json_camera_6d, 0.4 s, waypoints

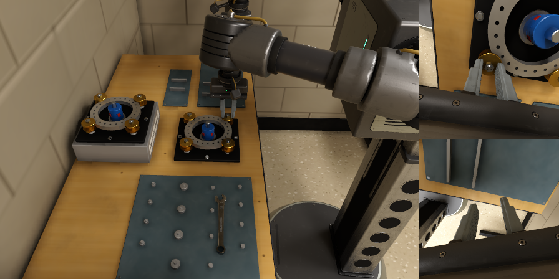R 97 -355 1215, 0 74 68, -41 -62 67, 36. L 59 -86 1079, 0 73 68, -100 -4 5, 21. Base. Camera 727, 0 -73 -68
{"right": {"position": [0.097, -0.355, 1.215], "rotation": [-0.911, 0.278, -0.304, -0.412, -0.618, 0.670], "gripper": 0.036}, "left": {"position": [0.059, -0.086, 1.079], "rotation": [-0.063, 0.681, -0.729, -0.998, -0.042, 0.047], "gripper": 0.021}, "base": [0.000, 0.000, 0.000]}

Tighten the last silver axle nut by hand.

{"right": {"position": [0.097, -0.355, 1.215], "rotation": [-0.911, 0.278, -0.304, -0.412, -0.618, 0.670], "gripper": 0.036}, "left": {"position": [0.059, -0.086, 1.079], "rotation": [0.640, 0.525, -0.561, -0.769, 0.437, -0.467], "gripper": 0.021}, "base": [0.000, 0.000, 0.000]}
